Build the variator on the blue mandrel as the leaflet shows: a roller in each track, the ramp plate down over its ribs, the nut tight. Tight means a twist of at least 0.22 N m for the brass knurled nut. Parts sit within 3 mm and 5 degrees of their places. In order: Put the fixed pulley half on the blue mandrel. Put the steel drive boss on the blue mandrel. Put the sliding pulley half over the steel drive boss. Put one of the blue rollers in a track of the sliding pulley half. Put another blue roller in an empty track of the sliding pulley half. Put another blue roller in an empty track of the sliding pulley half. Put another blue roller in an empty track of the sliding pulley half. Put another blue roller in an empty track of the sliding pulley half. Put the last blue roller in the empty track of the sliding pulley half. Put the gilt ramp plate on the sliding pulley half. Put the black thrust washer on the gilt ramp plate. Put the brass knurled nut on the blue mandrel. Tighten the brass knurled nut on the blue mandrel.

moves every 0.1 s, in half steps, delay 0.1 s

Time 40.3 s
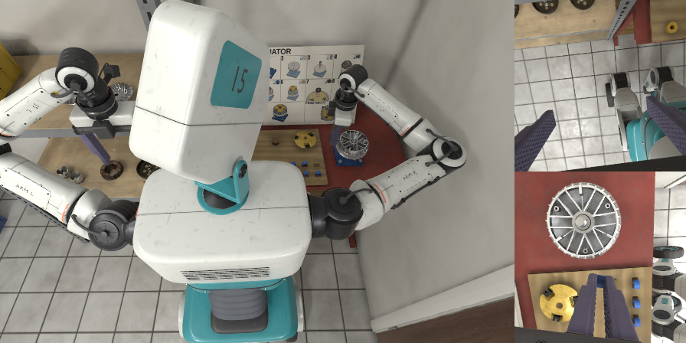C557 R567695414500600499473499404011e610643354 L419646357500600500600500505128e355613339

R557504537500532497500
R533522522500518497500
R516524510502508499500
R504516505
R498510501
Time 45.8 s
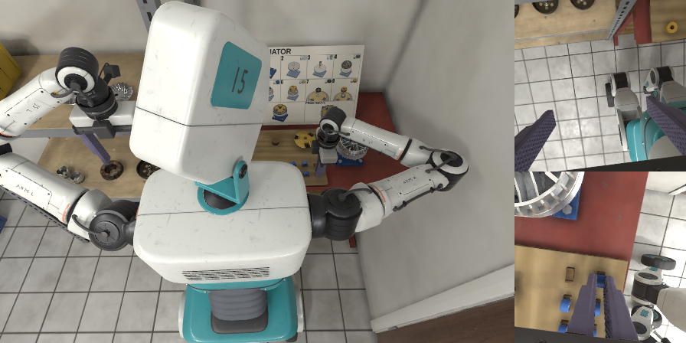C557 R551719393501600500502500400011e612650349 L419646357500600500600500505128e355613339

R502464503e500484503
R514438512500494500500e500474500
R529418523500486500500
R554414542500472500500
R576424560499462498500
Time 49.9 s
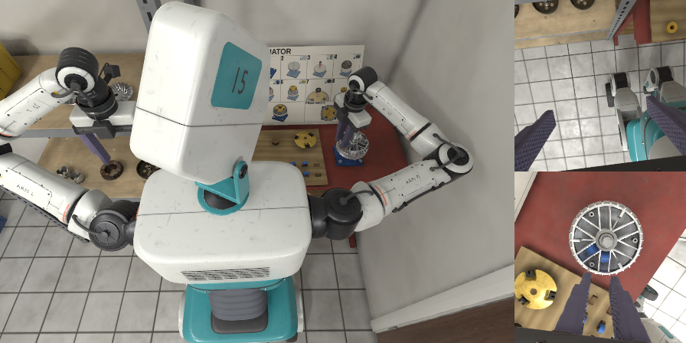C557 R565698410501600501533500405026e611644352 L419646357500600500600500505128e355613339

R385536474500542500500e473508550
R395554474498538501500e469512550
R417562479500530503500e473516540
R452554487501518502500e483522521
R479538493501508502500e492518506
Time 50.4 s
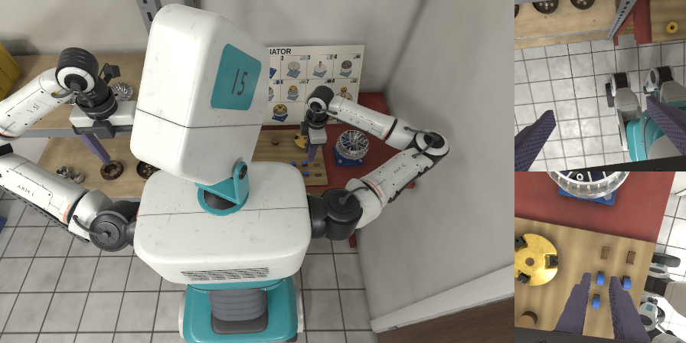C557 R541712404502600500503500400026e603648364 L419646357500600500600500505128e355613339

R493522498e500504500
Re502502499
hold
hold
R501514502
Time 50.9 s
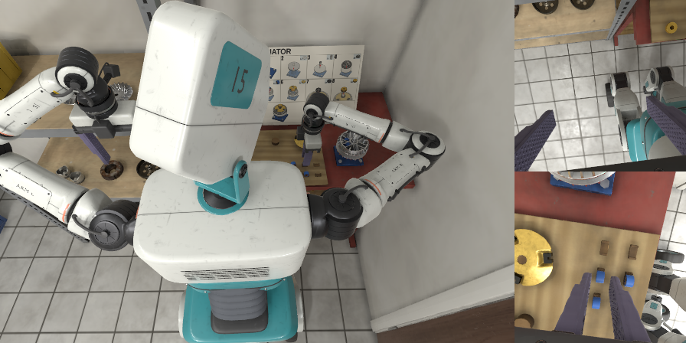C557 R540714404501600501502500400026e603649364 L419646357500600500600500505128e355613339

R502526503
R501522502
R500512500
hold
hold
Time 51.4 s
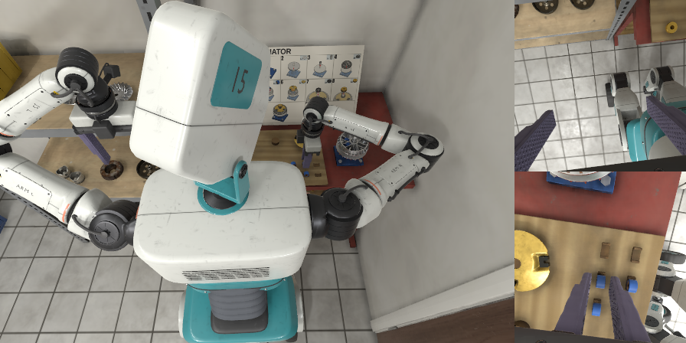C557 R540719404501600500502500400026e603651363 L419646357500600500600500505128e355613339

R500500500500500500474
hold
hold
hold
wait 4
R500486500
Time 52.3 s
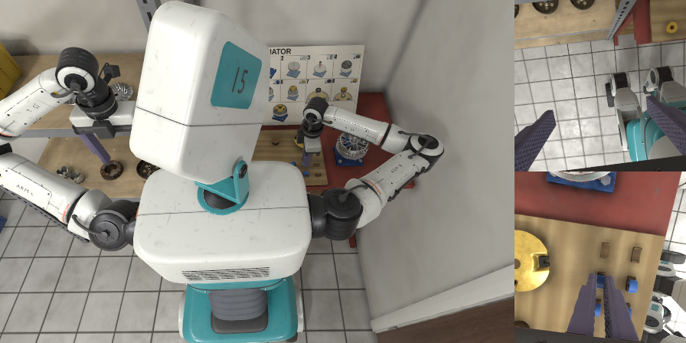C557 R540719404501600500502500400011e603651363 L419646357500600500600500505128e355613339

R501470502500504500500
R514446502500516500500
R531428501500530500500
R558426502498554501500
R581434505497578500500
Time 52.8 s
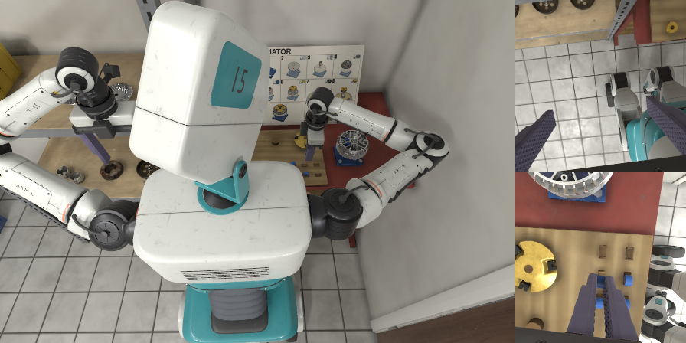C557 R545706405501600501485501401011e607646359 L419646357500600500600500505128e355613339

R593444505499590498500
R597456507500594497500
R598470511499596498500
R595482514500594500500
R586496511502582499500
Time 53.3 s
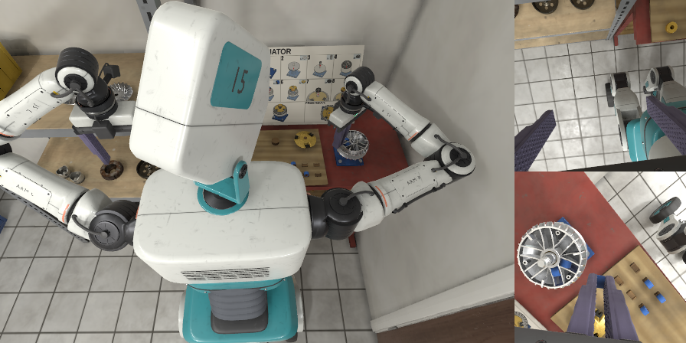C557 R571693406500600499415499448011e613643346 L419646357500600500600500505128e355613339

R569508507500566497500
R545518505499544498500
R525524503500524500500
R510522500502510499500
R502514499
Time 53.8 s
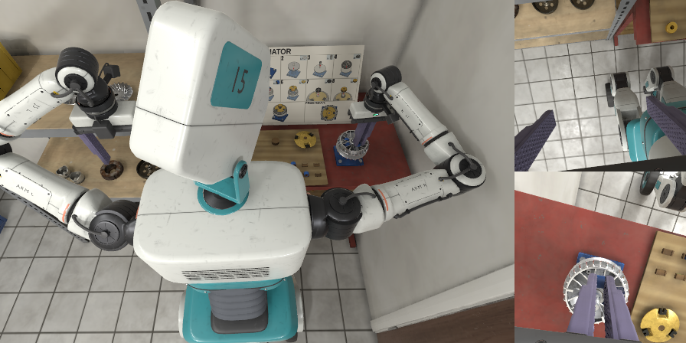C557 R584697407500600499400500491011e615644341 L419646357500600500600500505128e355613339

R499508498
R499506498
hold
hold
hold
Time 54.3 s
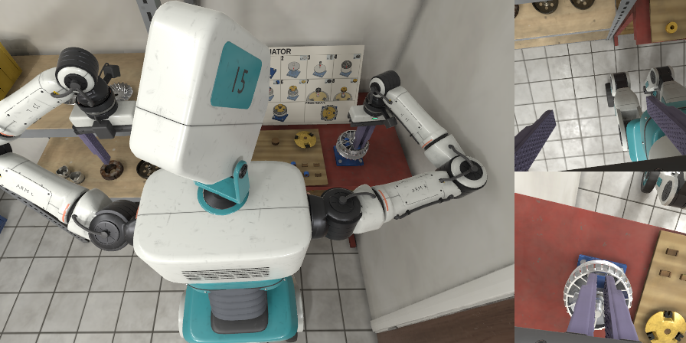C557 R584699407500600499400500491011e615644340 L419646357500600500600500505128e355613339

R498500501
R498502501
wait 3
R497500500
R497502500
R497506500
R498510501
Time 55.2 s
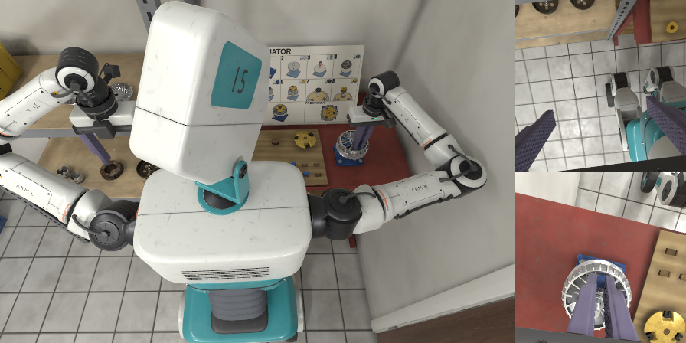C557 R584699407500600499400500491011e615644341 L419646357500600500600500505128e355613339

R500508500
hold
hold
R501504502
R503500500
hold
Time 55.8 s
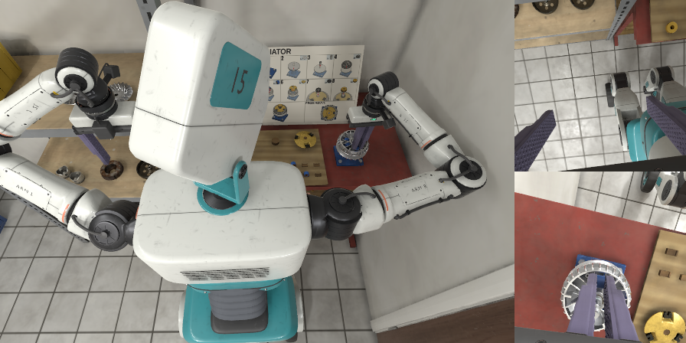C557 R584700407500600499400500491011e615644341 L419646357500600500600500505128e355613339

R503502500
R503506500
R503510500
R500508500
hold
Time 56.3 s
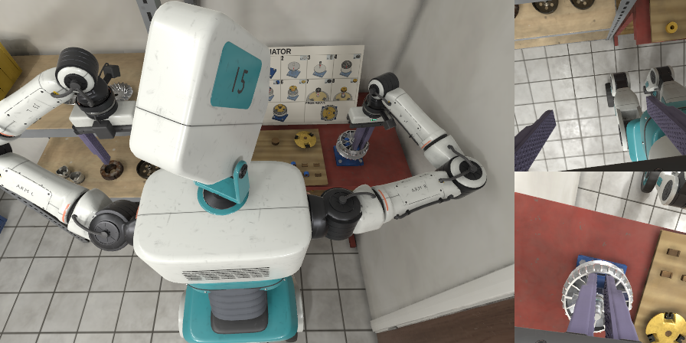C557 R584701407500600499400500491011e615645340 L419646357500600500600500505128e355613339

hold
hold
R500500500500500500515
R500502500
hold
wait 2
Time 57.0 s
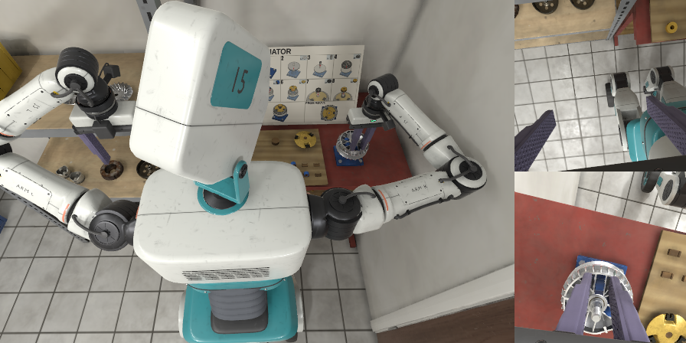C557 R584701407500600499400500491026e615645340 L419646357500600500600500505128e355613339

hold
hold
R497488500500498500500e501492502
R490476497500492500500e499490506
R473476491500472500500e497494510
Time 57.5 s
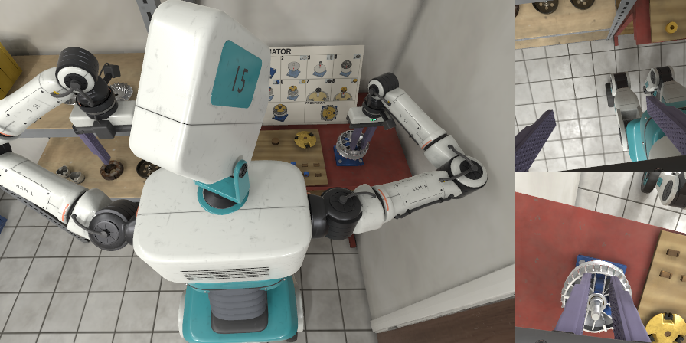C557 R583699407500600499401500489026e615643341 L419646357500600500600500505128e355613339

R451482483500452500500e497498512
R429496475500432500500e495500519
R413512467500418500500e493502526
R406524465498410501500e489504531
R406532465498406501500e484504538
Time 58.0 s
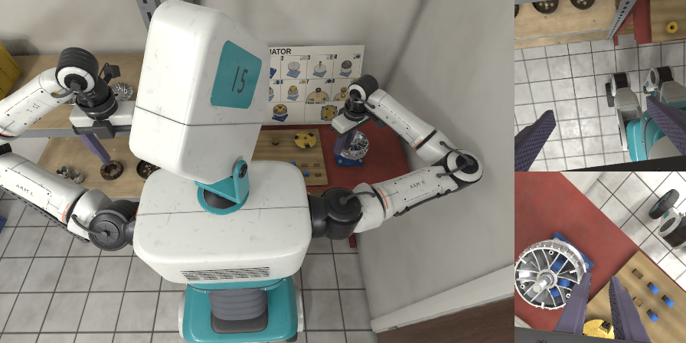C557 R564699400501600500429501430026e613644346 L419646357500600500600500505128e355613339

R407540466498408501500
R412544470498414501500
R429546475500428500500
R445544479501444502500
R467536488500466503500
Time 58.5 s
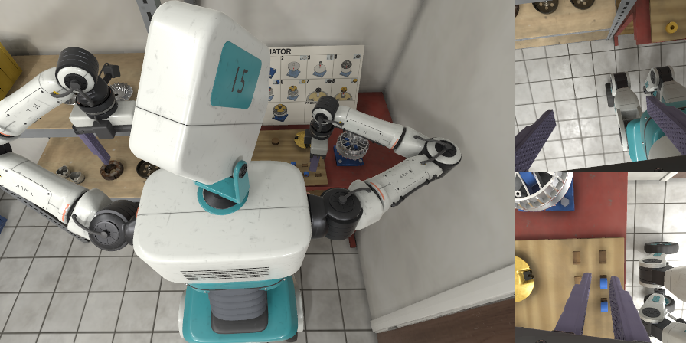C557 R542711393502600501495501400026e608648357 L419646357500600500600500505128e355613339

R485528494498484501500
R494514499
hold
R500500500
hold
R500502500
R501512502
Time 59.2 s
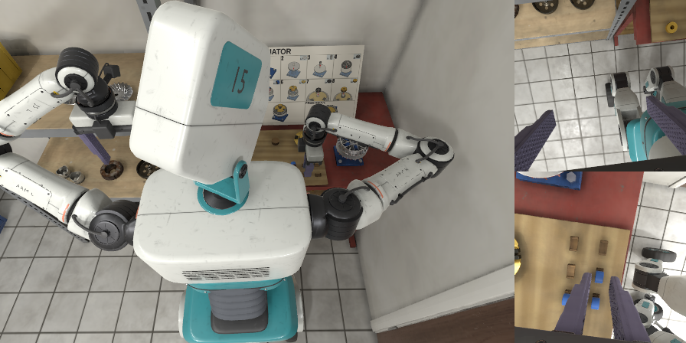C557 R540715392501600500502500400026e607649359 L419646357500600500600500505128e355613339

R502522503
R502520503
R498512501
hold
hold
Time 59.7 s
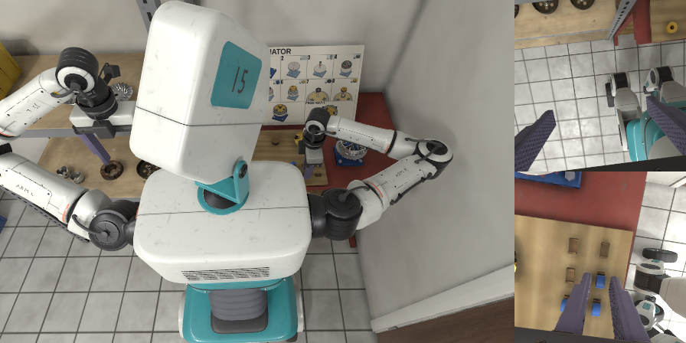C557 R540719393501600500502500400026e607651359 L419646357500600500600500505128e355613339

R500500500500500500474
hold
hold
hold
hold
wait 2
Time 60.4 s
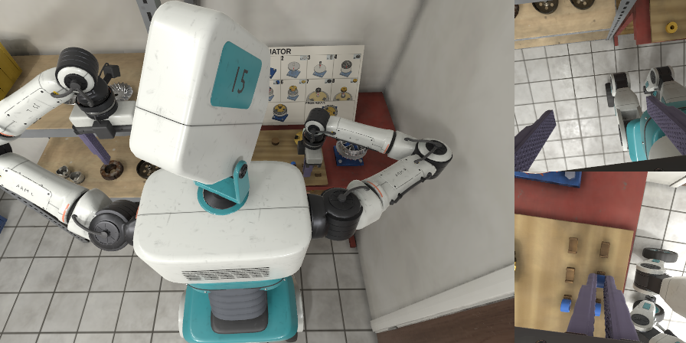C557 R540719393501600500502500400011e607651359 L419646357500600500600500505128e355613339

hold
R501484502
R505466503500502500500
R525448509500510500500
R552434517500518500500
R575424530500526500500
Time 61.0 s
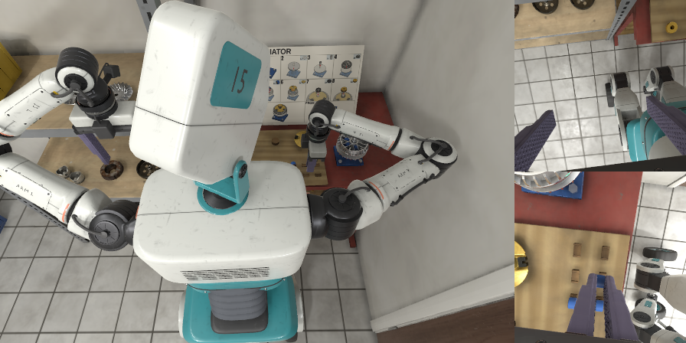C557 R546708395501600500494500400011e609647355 L419646357500600500600500505128e355613339

R591420540500532500500
R602424542500536500500
R609430541499536498500
R612442541499538498500
R612462541500538497500e505488483
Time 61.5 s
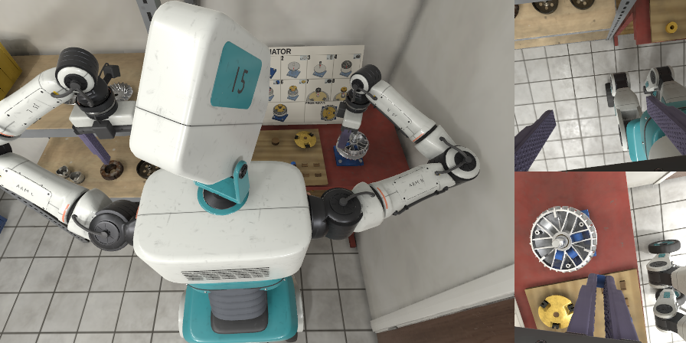C557 R574688406500600499462499408011e614642346 L419646357500600500600500505128e355613339

R598498537502534496500e506494485
R576532529500526497500e504502486
R544552516500514497500
R516552508
R503536500
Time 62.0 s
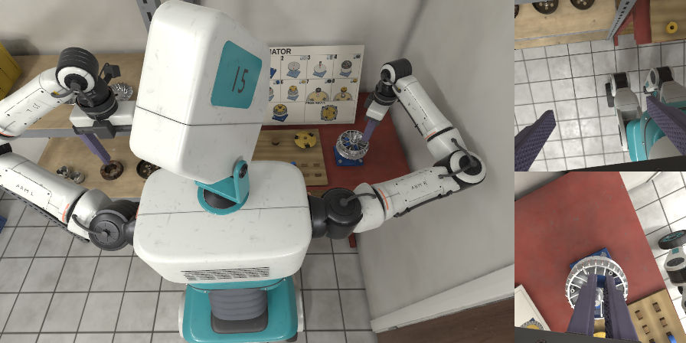C557 R591695412501600499445500417011e615643342 L419646357500600500600500505128e355613339

R499522498
R500512500
R500506500500502500500
R500502500
hold
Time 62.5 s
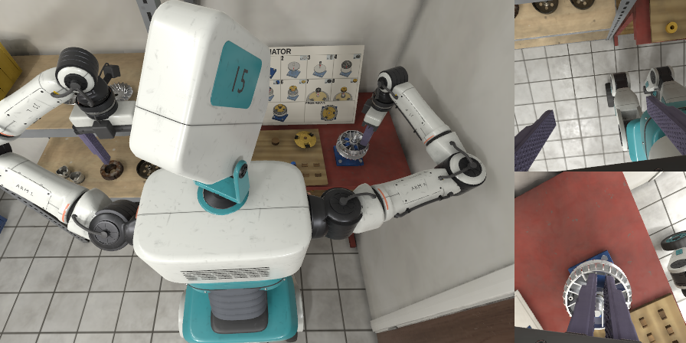C557 R591699411501600499444500417011e615643342 L419646357500600500600500505128e355613339

hold
R497504500
R496506501
R498510501
R500510500
hold
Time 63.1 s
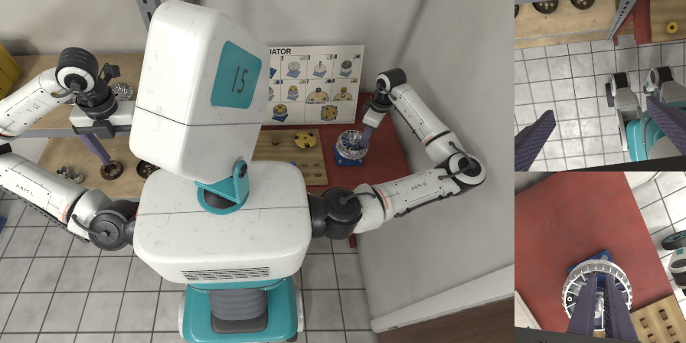C557 R590701412501600499444500417011e615644342 L419646357500600500600500505128e355613339

R500502500
R500502500
hold
R500500500500500500515
R500502500
R500504500
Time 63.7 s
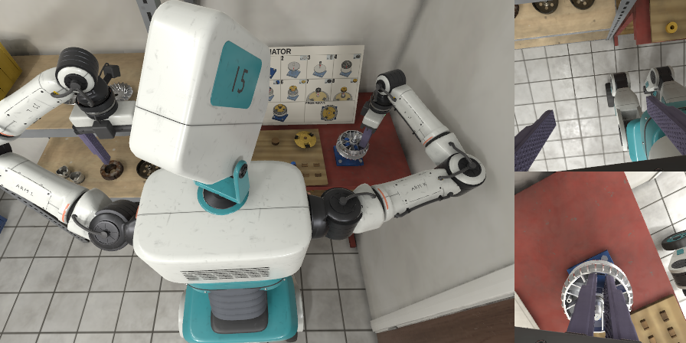C557 R590701412501600499444500417011e615644342 L419646357500600500600500505128e355613339

hold
hold
hold
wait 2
R497486500
R496468501500498500500
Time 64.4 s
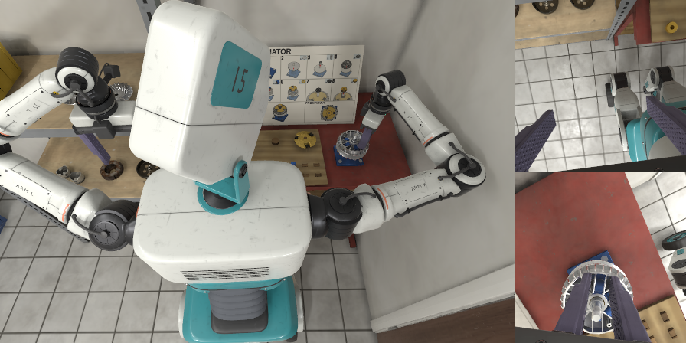C557 R590700412501600499444500417026e615644342 L419646357500600500600500505128e355613339

R486448501500494500500
R470438501500490500500
R434450494500482500500
R399472485500472500500
R382496484500466500500
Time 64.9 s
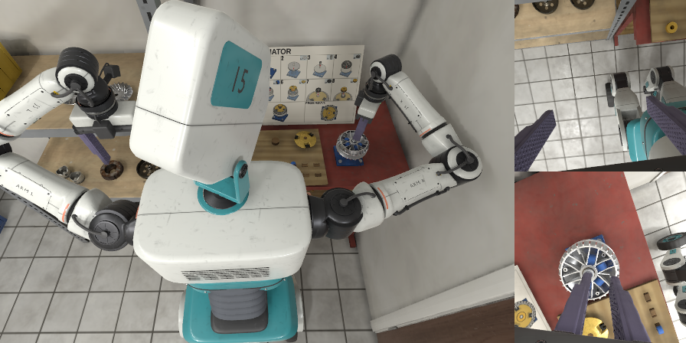C557 R576688410501600500457501410026e613642348 L419646357500600500600500505128e355613339

R380514483498466501500
R380530483498466501500e468502556
R381542482498466501500e463504560
R388552481498466501500e461512557
R397566482500470503500e461518551
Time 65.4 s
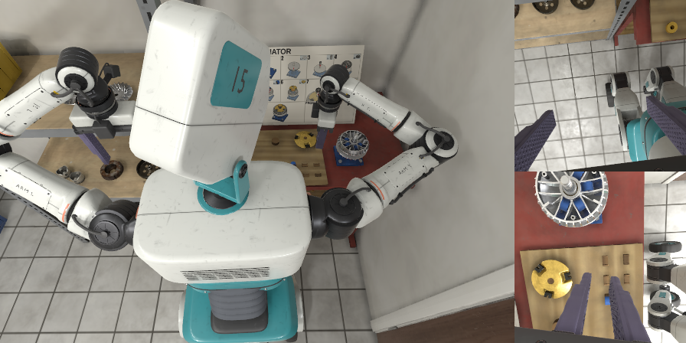C557 R544697406502600500488500401026e604643364 L419646357500600500600500505128e355613339

R414576489501476502500e464526544
R435578493501482502500e465534536
R463562496500490503500
R486538498500496503500
R497518500
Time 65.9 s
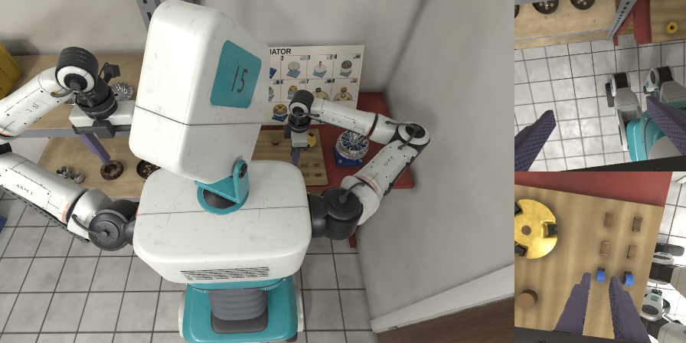C557 R529714404501600500502500400026e596650372 L419646357500600500600500505128e355613339

R500506500
hold
hold
R500512500
R500524500
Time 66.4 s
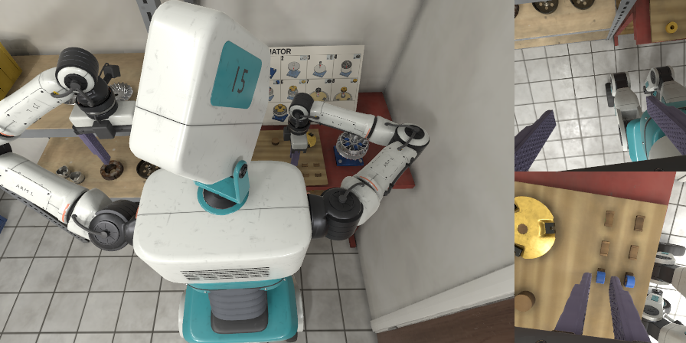C557 R529716404501600500502500400026e597651371 L419646357500600500600500505128e355613339

R500522500
R500512500
R500504500
hold
R500500500500500500474
hold
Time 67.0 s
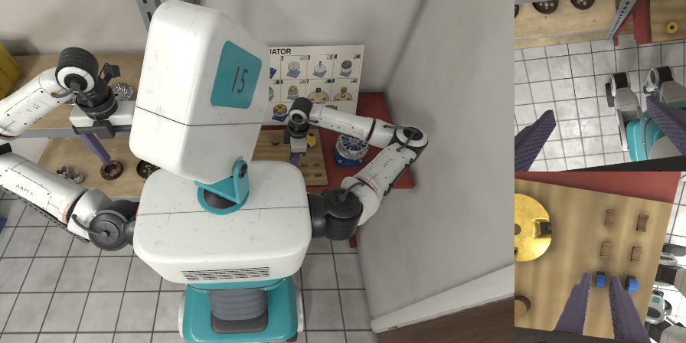C557 R529719404501600500502500400026e597652371 L419646357500600500600500505128e355613339

hold
hold
hold
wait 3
R503484500502500499500
R508468504
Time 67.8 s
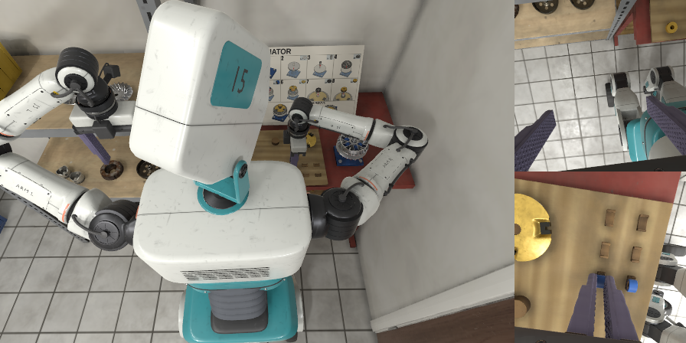C557 R529719404501600500502500400011e597652371 L419646357500600500600500505128e355613339

R530454509500492500500
R556444517500484500500
R580430523500478500500
R595424527499474498500
R603424533499472498500
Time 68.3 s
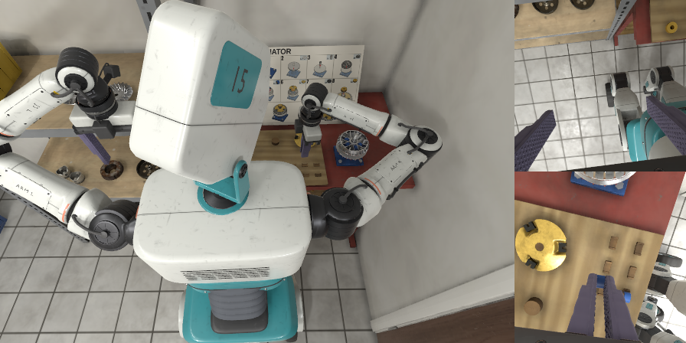C557 R543703408501600501515501401011e604645363 L419646357500600500600500505128e355613339

R607428538500470500500
R613434536500468500500
R614444532500468497500
R614462532500468497500
R612484531500468497500e509490480
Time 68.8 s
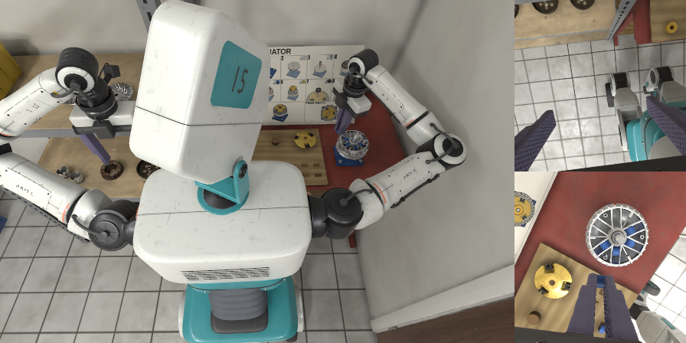C557 R573685417500600501543501410011e609641354 L419646357500600500600500505128e355613339

R588522524500474497500
R556554517502484496500
R527564509500492497500
R510554503
R501536502
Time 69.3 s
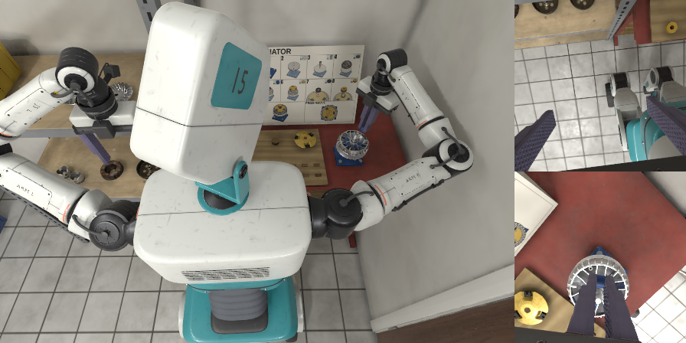C557 R590694422500600500558500418011e611643351 L419646357500600500600500505128e355613339

R498520501
R498510501
R500506500
hold
R500502500
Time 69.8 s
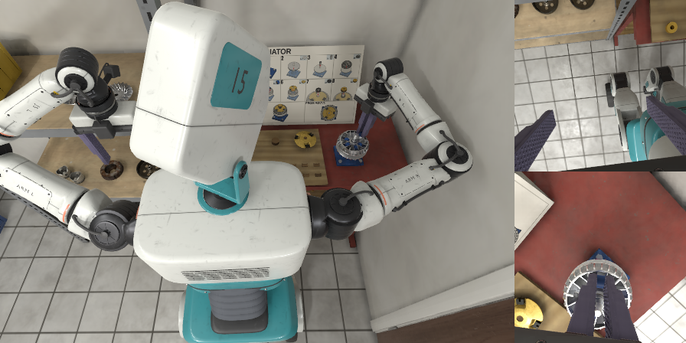C557 R590699422501600500558500418011e611644351 L419646357500600500600500505128e355613339

hold
hold
hold
R500502500
R500506500
R500510500
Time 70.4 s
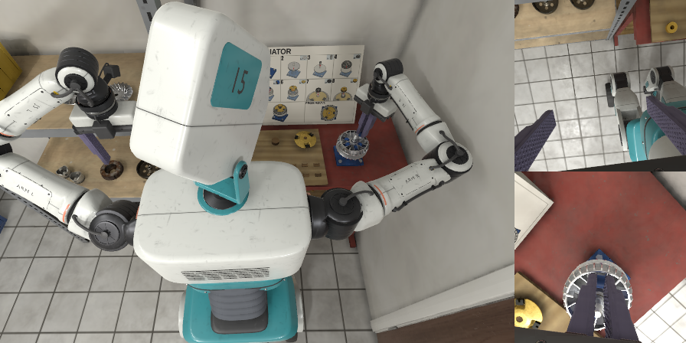C557 R590700422501600501558500418011e611644351 L419646357500600500600500505128e355613339

hold
R500506500500500500500
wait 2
R502502499
R502498499
R500498497
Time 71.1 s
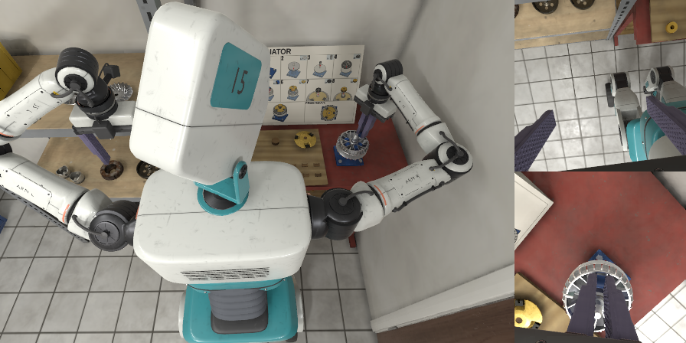C557 R590700422501600501558500418011e612644350 L419646357500600500600500505128e355613339

hold
R500504500
R500508500
R502508499
hold
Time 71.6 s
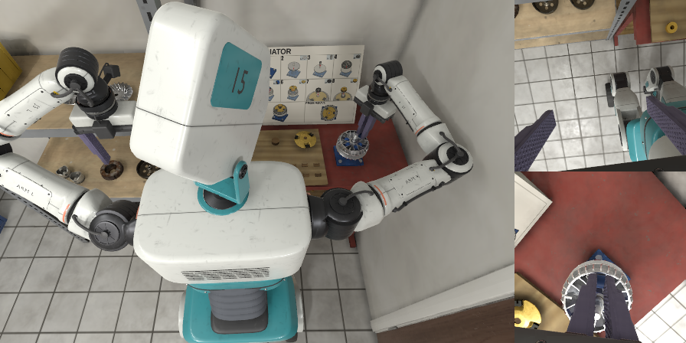C557 R590701422501600501557500418011e612644350 L419646357500600500600500505128e355613339

R500500500
hold
R500500500500500500515
R500502500
hold
R500502500
hold
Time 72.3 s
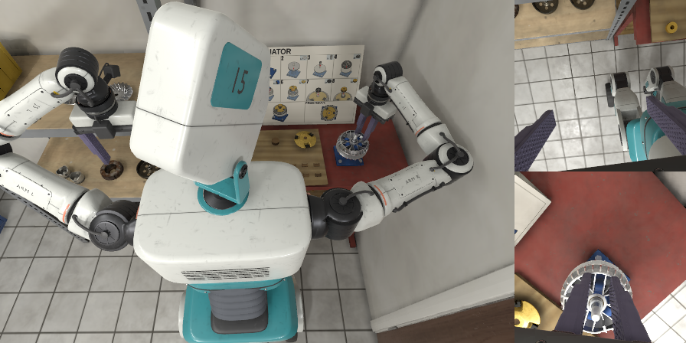C557 R590701422501600501557500418026e612644350 L419646357500600500600500505128e355613339

hold
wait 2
R501484502
R499466498
R483450491500504500500
R464442480500510500500
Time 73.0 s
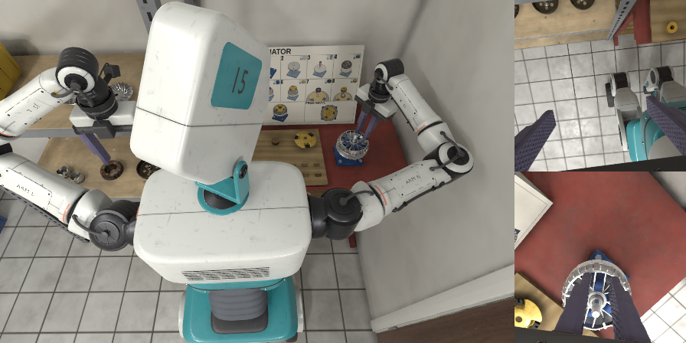C557 R590696421501600501557501418026e612643350 L419646357500600500600500505128e355613339

R430456466500520500500
R400478451500528500500
R387500444500532500500
R383514442498534501500e491496517
R382530441497534502500
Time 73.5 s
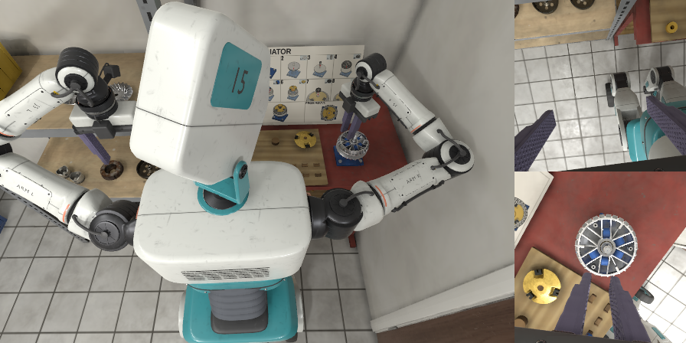C557 R567689410502600502537501407026e610642353 L419646357500600500600500505128e355613339

R384542444498532501500
R388554446498530501500
R395562451500530503500
R412570460500524503500
R431574468498518504500e472522535
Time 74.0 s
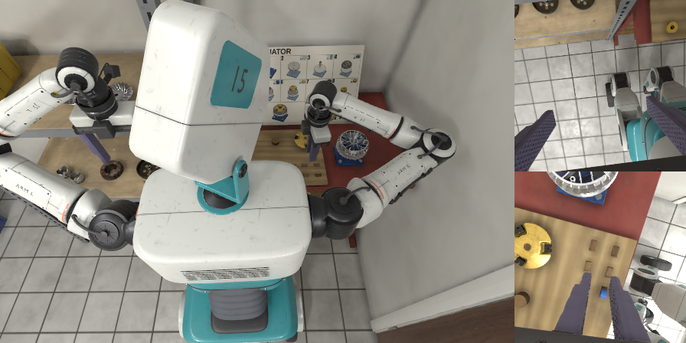C557 R537703396502600501509501400026e603646365 L419646357500600500600500505128e355613339

R458562482498510504500e481520521
R482540494500504503500
R496520498
R499508498500500500500
hold
